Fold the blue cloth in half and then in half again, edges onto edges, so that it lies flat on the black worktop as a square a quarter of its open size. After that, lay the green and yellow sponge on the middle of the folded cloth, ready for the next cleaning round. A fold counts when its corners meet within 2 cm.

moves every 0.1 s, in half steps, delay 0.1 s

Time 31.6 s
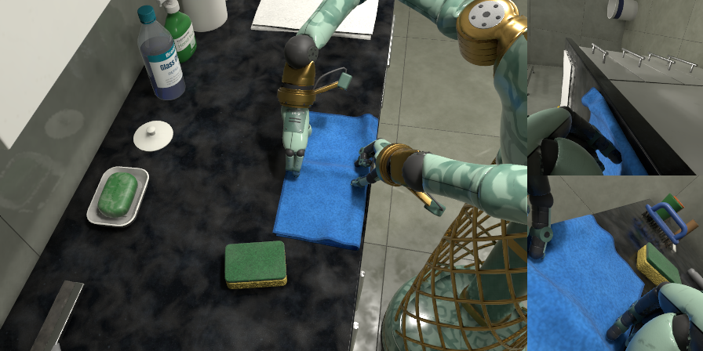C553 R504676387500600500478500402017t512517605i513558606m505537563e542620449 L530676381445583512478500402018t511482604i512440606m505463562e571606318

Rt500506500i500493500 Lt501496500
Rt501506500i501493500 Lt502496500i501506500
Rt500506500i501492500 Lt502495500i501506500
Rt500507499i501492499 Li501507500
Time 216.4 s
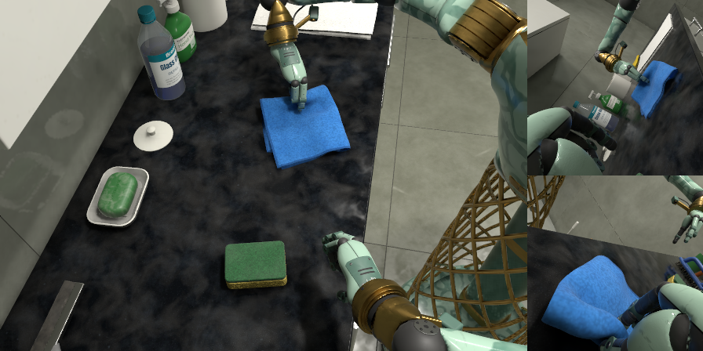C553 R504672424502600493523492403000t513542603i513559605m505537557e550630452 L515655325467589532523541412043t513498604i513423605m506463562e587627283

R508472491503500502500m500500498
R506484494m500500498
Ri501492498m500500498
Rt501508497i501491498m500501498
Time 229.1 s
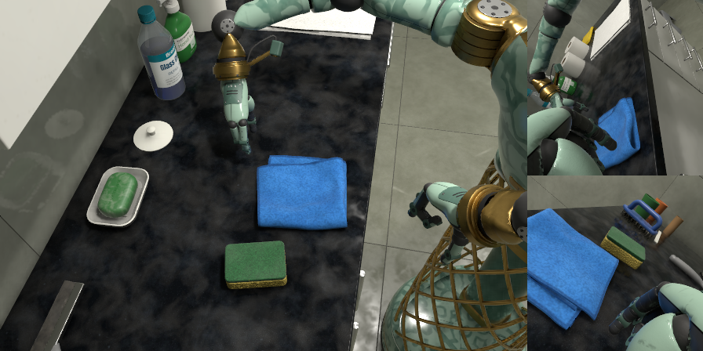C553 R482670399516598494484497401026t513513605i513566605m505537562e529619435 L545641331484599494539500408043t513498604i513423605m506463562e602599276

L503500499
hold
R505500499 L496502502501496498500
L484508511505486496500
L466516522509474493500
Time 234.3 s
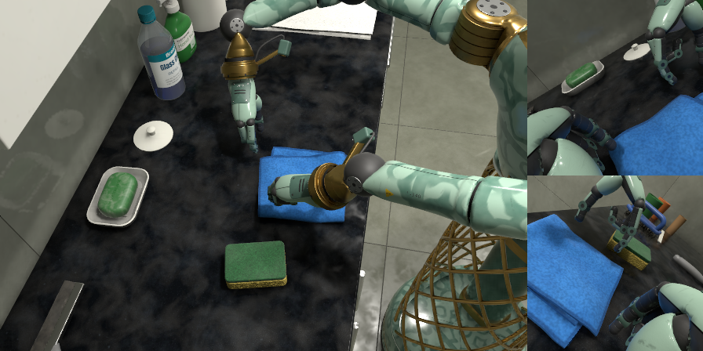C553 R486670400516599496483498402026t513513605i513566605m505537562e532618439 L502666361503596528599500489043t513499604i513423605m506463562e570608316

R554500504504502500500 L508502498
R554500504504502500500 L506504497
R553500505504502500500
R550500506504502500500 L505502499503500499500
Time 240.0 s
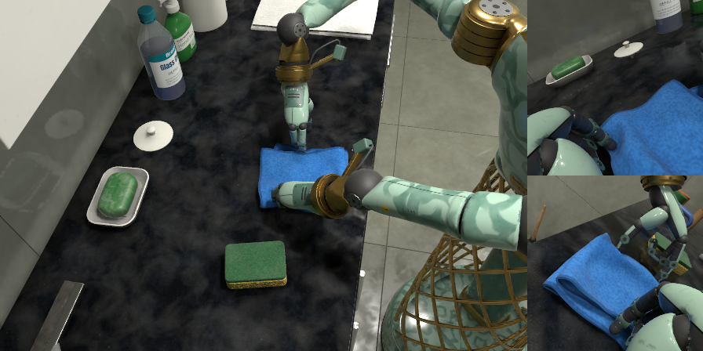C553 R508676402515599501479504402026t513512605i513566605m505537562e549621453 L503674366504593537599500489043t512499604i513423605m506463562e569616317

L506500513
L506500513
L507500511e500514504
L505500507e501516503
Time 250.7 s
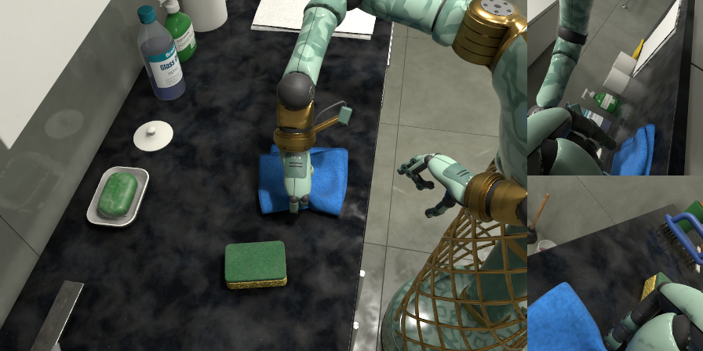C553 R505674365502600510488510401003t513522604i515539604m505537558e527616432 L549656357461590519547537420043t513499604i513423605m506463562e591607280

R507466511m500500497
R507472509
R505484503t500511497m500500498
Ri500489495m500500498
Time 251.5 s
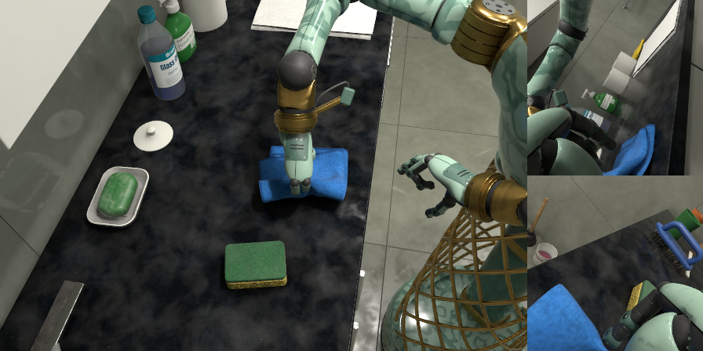C553 R505666367501600509488509401002t513524604i517540605m505538553e529615435 L549656357461590519547538420043t513499604i513423605m506463562e591607280

R511460513
R513450517497504501500
R515446518496504500500
R514444515496504500500
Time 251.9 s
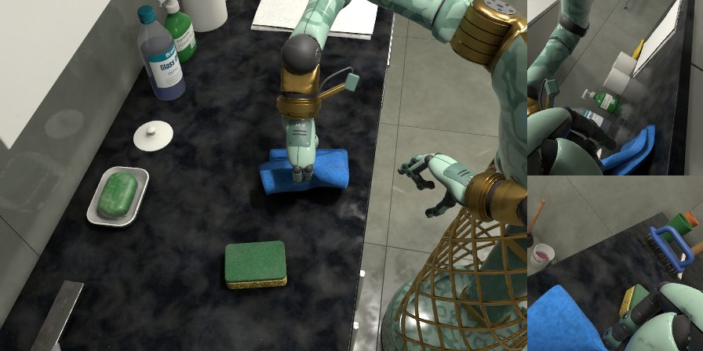C553 R506659370501600508486508401002t513524604i517540605m505538553e531614438 L549656357461590519547538420043t513499604i513423605m506463562e591607280

R513444510497504501500
R510446503497504501500
R508450498497502501500
R507454495497502501500
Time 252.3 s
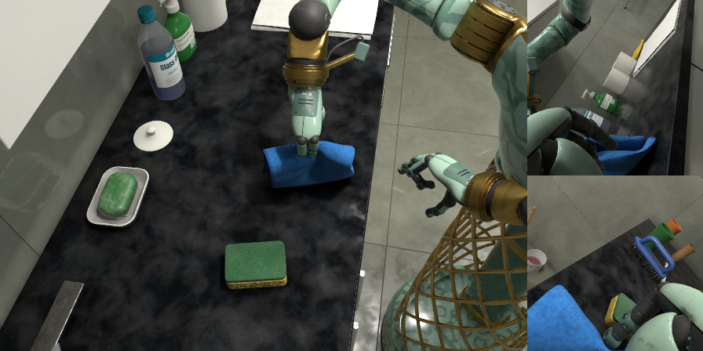C553 R509647372501600505483505402002t513524604i517540605m505538553e534612441 L549656357461590519547538420043t513499604i513423605m506463562e591607280

R508456491497504501500
R506458490497504501500
R506458490497502501500e489492484
R506458490497502501500e490490485
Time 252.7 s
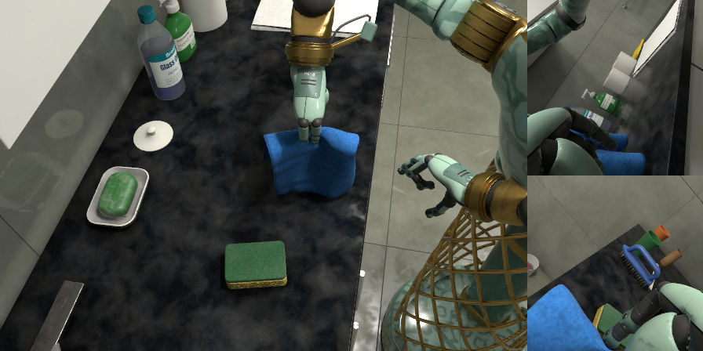C553 R509637370500600503481503402002t513524604i517540605m505538553e533609439 L549656357461590519547538420043t513499604i513423605m506463562e591607280

R506458490497502501500
R505460491497502501500
R507468492497502501500
R505482496
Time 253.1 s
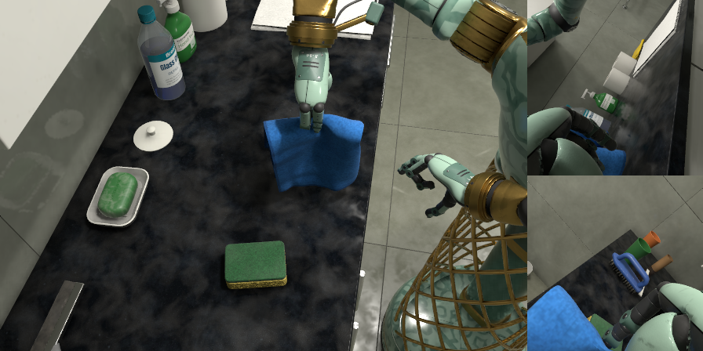C553 R510628368500600501480501402002t513524604i517540605m505538553e532606437 L549656357461590519547538420043t513499604i513423605m506463562e591607280

R504494498
hold
hold
hold
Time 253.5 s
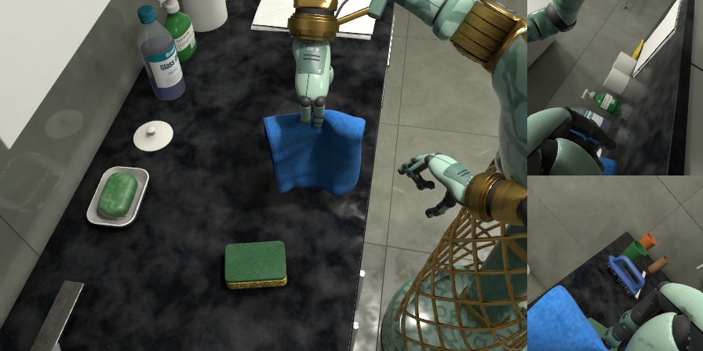C553 R510626368500600500479500402002t513524604i517540605m505538553e531605436 L549656357461590519547538420043t513499604i513423605m506463562e591607280

hold
hold
hold
hold
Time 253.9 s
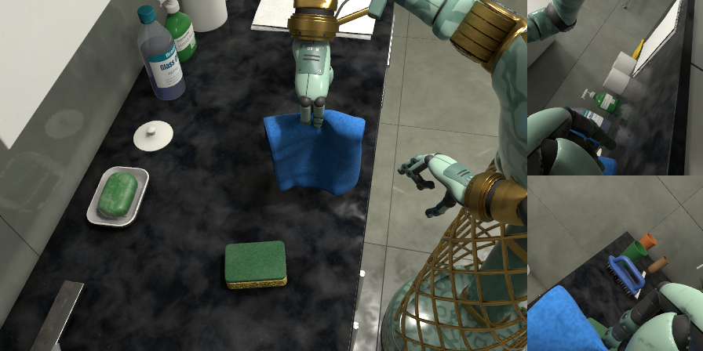C553 R510626368500600500479500402002t513524604i517540605m505538553e531605436 L549656357461590519547538420043t513499604i513423605m506463562e591607280

hold
hold
hold
hold
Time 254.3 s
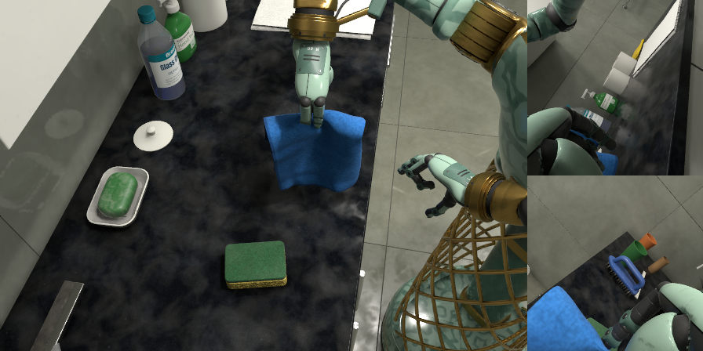C553 R510626368500600500479500402002t513524604i517540605m505538553e531605436 L549656357461590519547538420043t513499604i513423605m506463562e591607280

hold
R505518503
R506536506
R506544510t500510498
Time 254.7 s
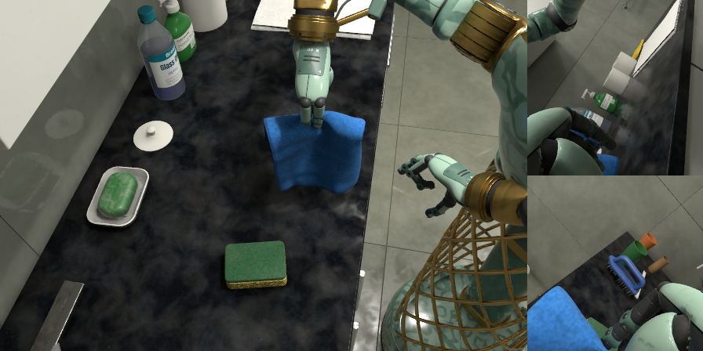C553 R510628368500600500479500402002t513524604i517540605m505538553e532606437 L549656357461590519547538420043t513499604i513423605m506463562e591607280

R506546513i499490496
R508540521t500509498
R510534527
R511528532t501510498
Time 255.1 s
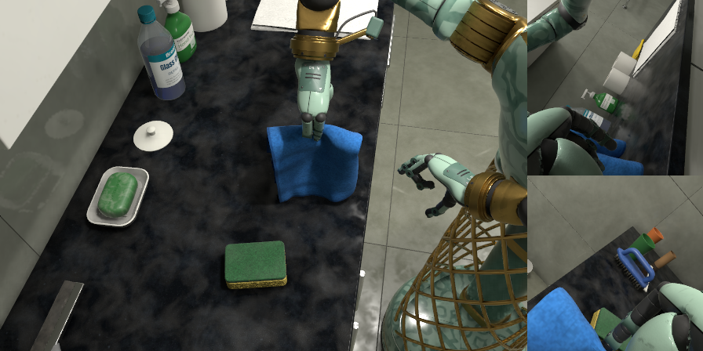C553 R511637371500600500479500402002t512524605i514540604m505538553e534611441 L549656357461590519547538420043t513499604i513423605m506463562e591607280

R512524535
R514518536
R513514538
R512512539
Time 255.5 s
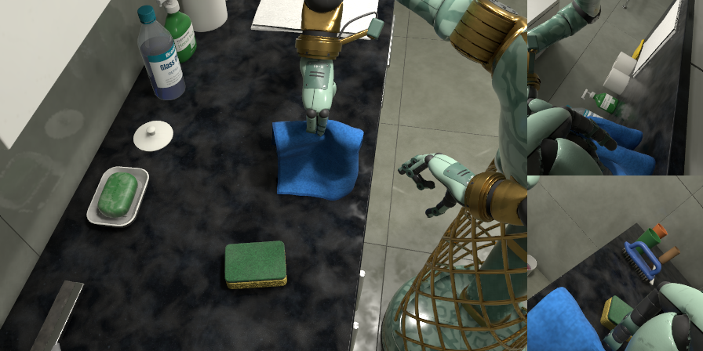C553 R513643379500600500479500402002t512524605i515540604m505538553e540616447 L549656357461590519547538420043t513499604i513423605m506463562e591607280

R512512539
R511510537
R511508529
R509504517
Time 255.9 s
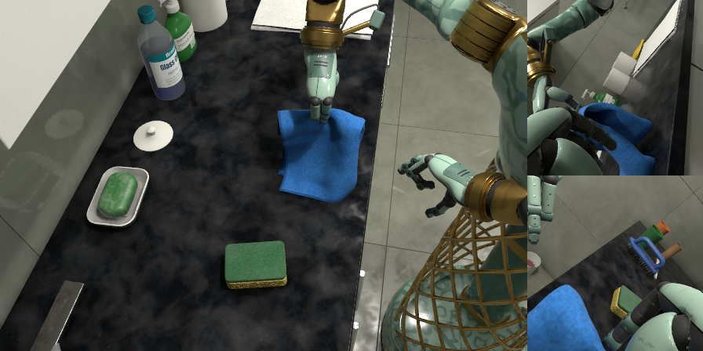C553 R514645387500600500479500402002t512524605i515540604m505538553e546621452 L549656357461590519547538420043t513499604i513423605m506463562e591607280

L503500499
R503500499
hold
hold
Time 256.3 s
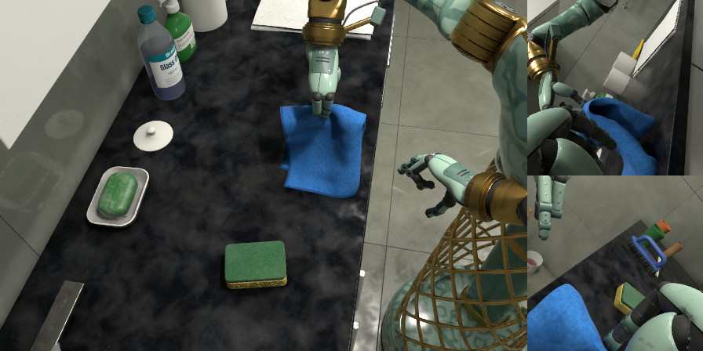C553 R515646390500600500479500402002t512524605i515540604m505538553e548622453 L549656357461590519547538420043t513499604i513423605m506463562e591607280

hold
hold
hold
hold
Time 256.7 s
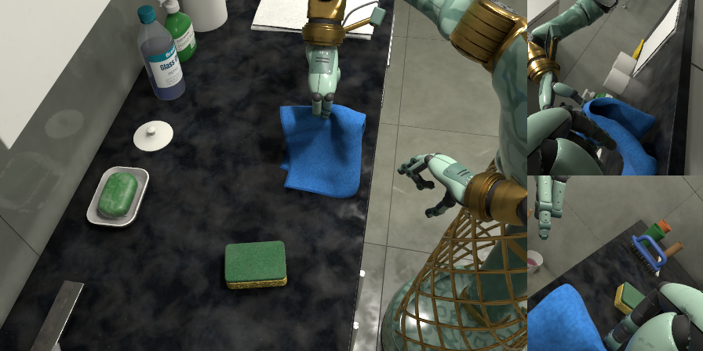C553 R515646390500600500479500402002t512524605i515540604m505538553e548622453 L549656357461590519547538420043t513499604i513423605m506463562e591607280

hold
hold
hold
hold
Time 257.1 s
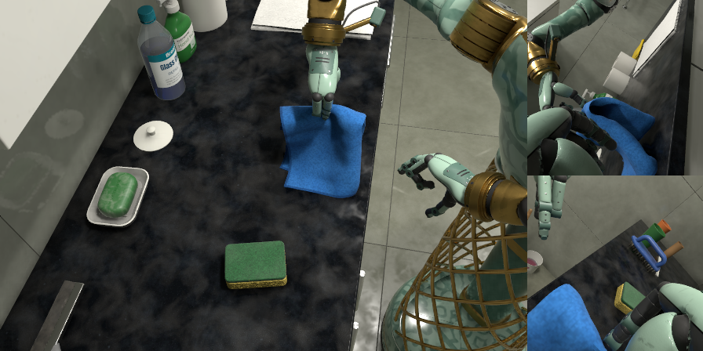C553 R515646390500600500479500402002t512524605i515540604m505538553e548622453 L549656357461590519547538420043t513499604i513423605m506463562e591607280

hold
hold
hold
R503490495
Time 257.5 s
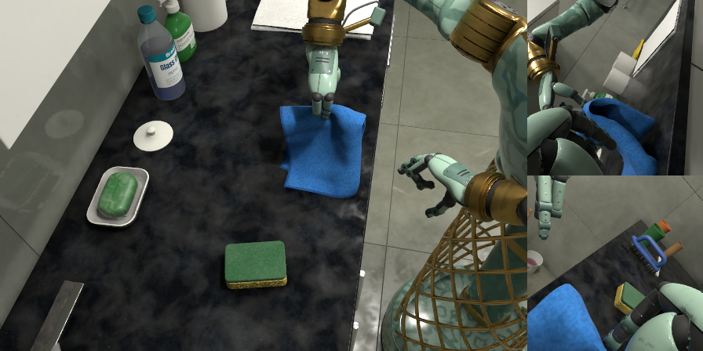C553 R515646390500600500479500402002t512524605i515540604m505538553e548622453 L549656357461590519547538420043t513499604i513423605m506463562e591607280

R501482491
R501484487
R501494482
R499504481
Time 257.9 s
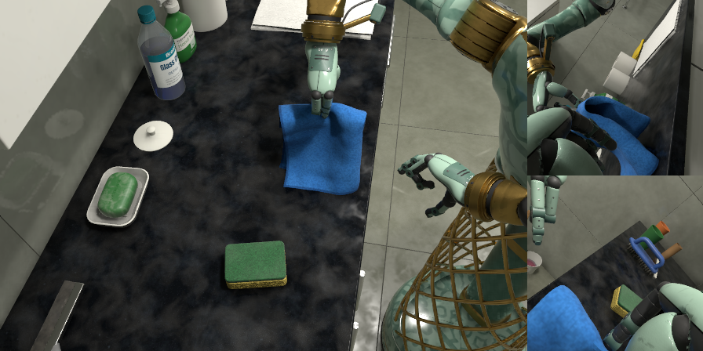C553 R515644388500600500479500402002t512524605i515540604m505538553e546621452 L549656357461590519547538420043t513499604i513423605m506463562e591607280

R498512483
R498514483
R499514481
R499514481
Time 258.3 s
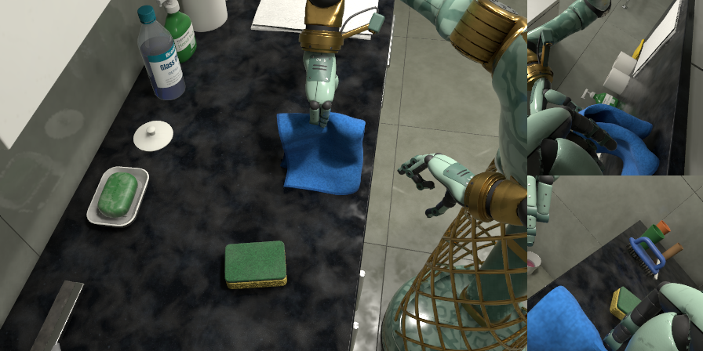C553 R514646384500600500479500402002t512524605i515540604m505538553e544619450 L549656357461590519547538420043t513499604i513423605m506463562e591607280

R499514481
R499514481
R499514481
R498514483
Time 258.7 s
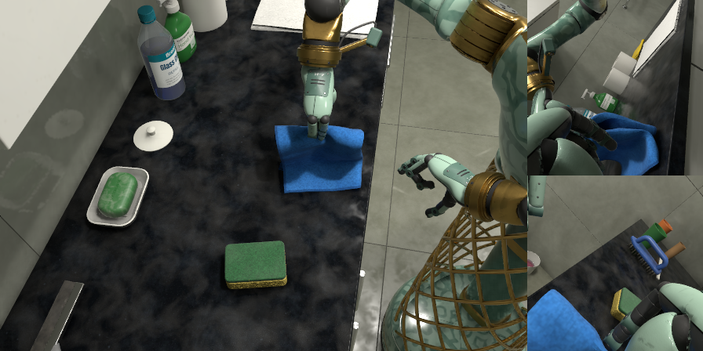C553 R513649380500600500479500402002t512524605i515540604m505538553e542618449 L549656357461590519547538420043t513499604i513423605m506463562e591607280

R500512484
R503508490
hold
hold
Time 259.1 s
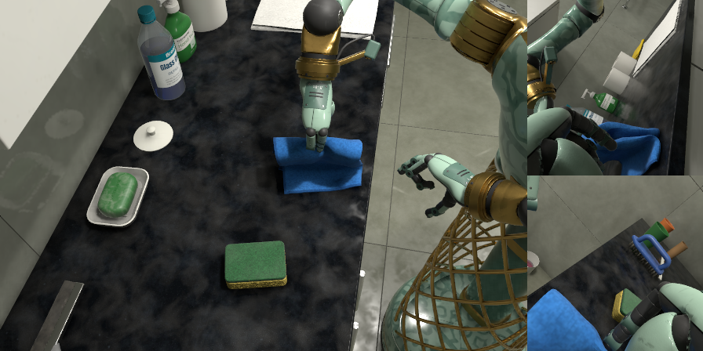C553 R512652377500600500479500402002t512524605i515540604m505538553e540617447 L549656357461590519547538420043t513499604i513423605m506463562e591607280

R503498499
hold
hold
hold
R503480502500498500500 L499500490
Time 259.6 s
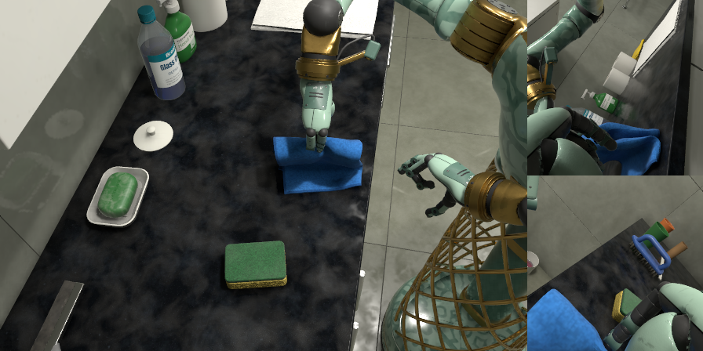C553 R512652377500600500479500402002t512524605i515540604m505538553e540617447 L549656357461590519547538420043t513499604i513423605m506463562e591607280

R503458502503496499500 L493498480499502502500
R503444502505494499500 L489498475e516500489
R502440504507492500500 L489500475499502502500
R502438504507490500500 L489500475499502502500
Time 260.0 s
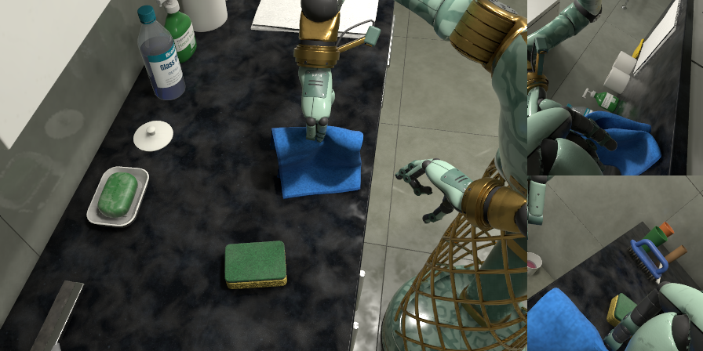C553 R512644378500600502482502402002t512524605i515540604m505538553e538615446 L547656354461590519546537420043t513499604i513423605m506463562e593607279

R500442504507488500500 L489500475498502503500
R494454506506478501500 L489498475
R487470506505468503500 L489498475499502502500e510494494
R481486505506462506500 L491500476499504502500e510494494
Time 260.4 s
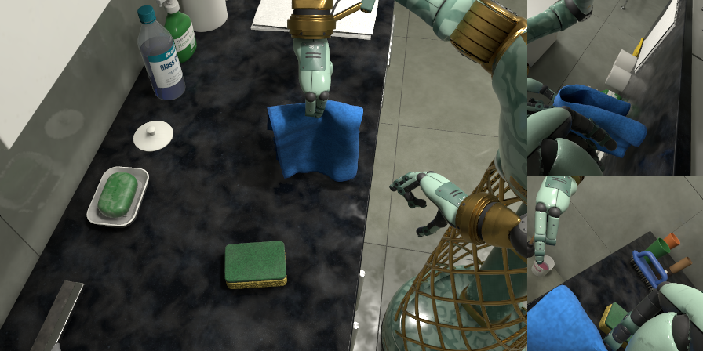C553 R511632379500600507493507401002t512524605i515540604m505538553e535610441 L544656349459589519544538419043t513499604i513423605m506463562e597605277

R479496504508458507500 L491500476e509490496
R478500506508456507500 L489498475499502502500
R478500506506456506500e476492465 L489498475
R480500507506456506500e476492463 L489500475499502502500
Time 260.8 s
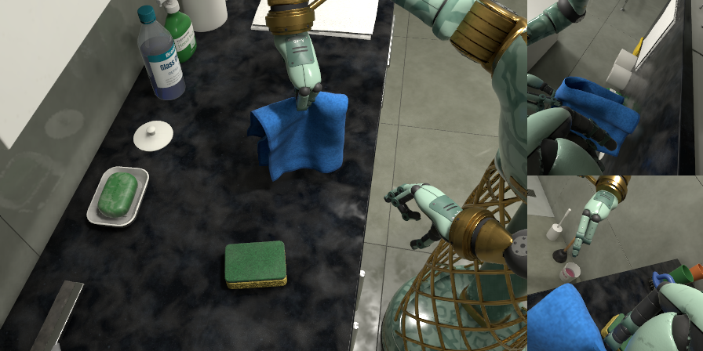C553 R506630380493599511523512403002t513524605i515540604m505538553e531606436 L541656343459589520542538417043t513499604i513423605m506463562e599603276

R480500507508456507500e478490462 L488500477498502503500
R480500507508456507500 L487498479498502503500
R481500505506456506500t500511497 L484500479499502502500
R480500507506456506500 L482500480499502502500
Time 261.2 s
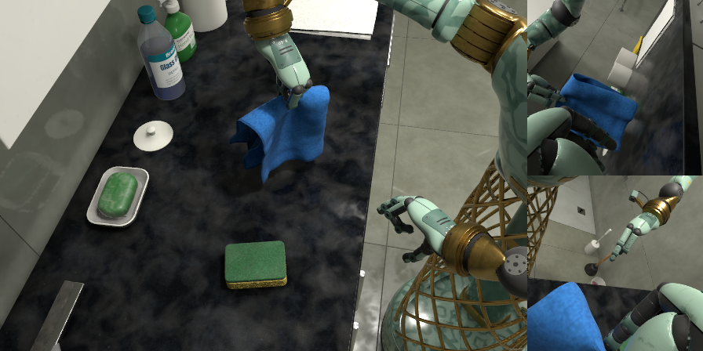C553 R500630382485598512553518417002t513523605i515539604m505538553e527604429 L537655338458589519540537416043t513499604i513423605m506463562e600600277

R480500507508456507500 L481500484498502503500
R480500507508456507500e490482457 L480500486498502503500
R480500507508456507500e492476454 L479500488e481490517
R480498507505456507500e495476453 L478500490501502503500e478492517
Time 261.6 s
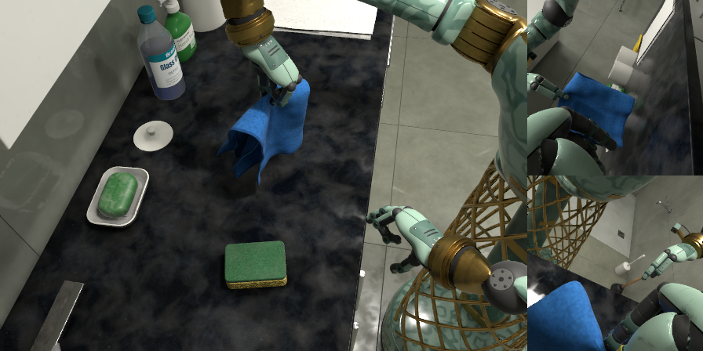C553 R494631383478597511576524439002t514524605i515539604m505538553e524601421 L532656334457588519538537415043t513499604i513423605m506463562e598598279

R480498507505456507500e496480451 L478502494500502504500
R480500507508456507500e496482447 L477502496498502503500
R480500507508456507500e497482445 L477502496
R483500506506458506500e502482445 L477502496499502502500
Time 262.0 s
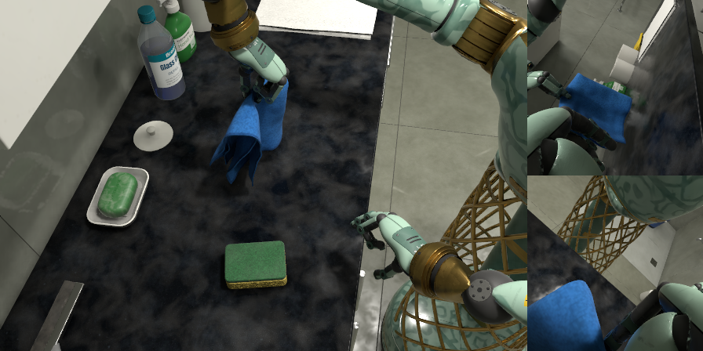C553 R488630385471595506590530468002t514523605i515539604m505538553e524597412 L527656333455587520536537415043t513499604i513423605m506463562e594597282

R487502506506464506500e502488453 L476504498500502504500
R497512505504474505500e501496478 L476502498
R508524502501486503500 L476502498498500503500
R515530502 L478502499
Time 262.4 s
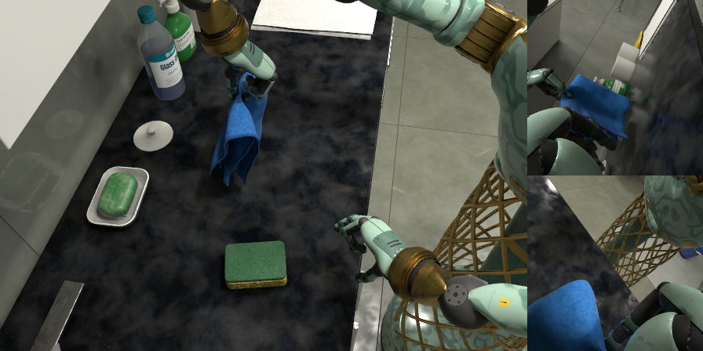C553 R484631386467594502594533494002t514523605i515539604m505538553e525593405 L520656332454587520534538414043t513499604i513423605m506463562e590598285

R522530501 L478502499499502502500
R532526500 L476502498501502503500
R539522497 L477502496500502504500
R543518497 L477502496
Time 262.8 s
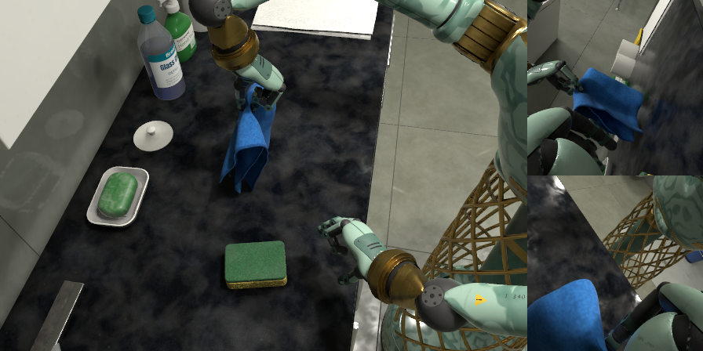C553 R487638386466594501594534496002t514523605i515539604m505538553e526593413 L514657332453586520533537413043t513499604i513423605m506463562e585599289

R543514497 L477502496498500503500
R543508497500500500500 L477502496498500503500
R545506498 L478502499
R542506499 L480502498501502503500
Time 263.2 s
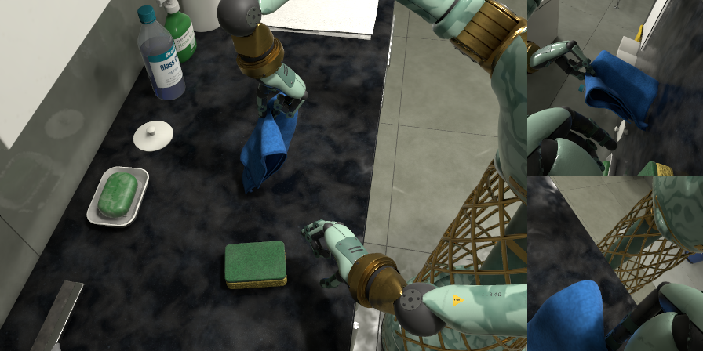C553 R496641385466594501594534496002t514523605i515539604m505538553e528593420 L508657331452585519531537413043t513499604i513423605m506463562e582601292

R537504501 L485500498
R523500500 L494500499499500502500
hold
R505500499
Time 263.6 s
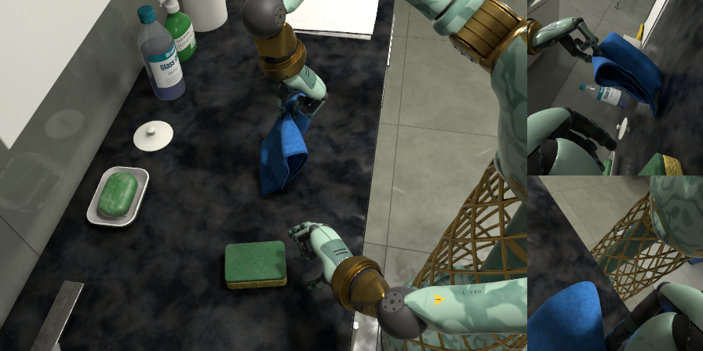C553 R502642385466594501594534496002t514523605i515539604m505538553e530592424 L504658331451585520530538412043t513499604i513423605m506463562e579604295

hold
hold
hold
hold
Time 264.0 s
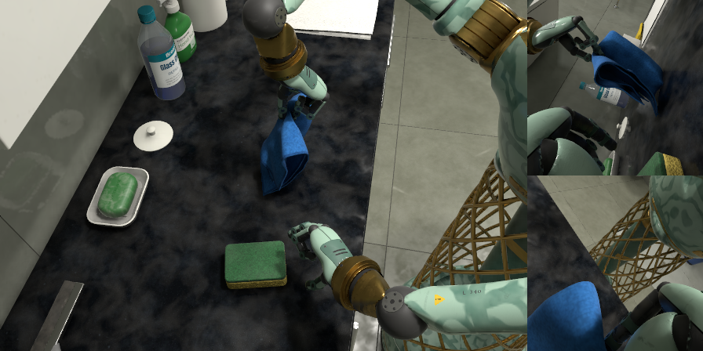C553 R502642385466594501594534496002t514523605i515539604m505538553e530592424 L504658330451585519530537412043t513499604i513423605m506463562e579604295

hold
hold
hold
hold
